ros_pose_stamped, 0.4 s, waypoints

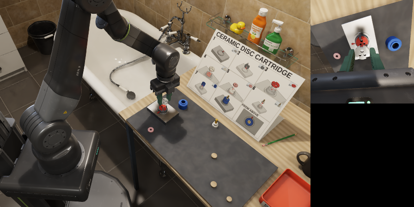R 420 275 103, -1 0 -100, 81 59 -1, 33. Base. Camera 428 -449 903, -4 66 -75, 100 7 0
pose: {position: {x: 0.4201, y: 0.2754, z: 0.1032}, orientation: {x: -0.455, y: -0.891, z: 0.002, w: 0.002}}
gripper: {position: 0.0332}
base: {forward: 0.0000, left: 0.0000, turn_left: 0.000}

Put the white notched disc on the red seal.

pose: {position: {x: 0.4159, y: 0.2823, z: 0.0805}, orientation: {x: -0.364, y: -0.931, z: 0.001, w: 0.001}}
gripper: {position: 0.0294}
base: {forward: 0.0006, left: -0.0005, turn_left: 0.000}
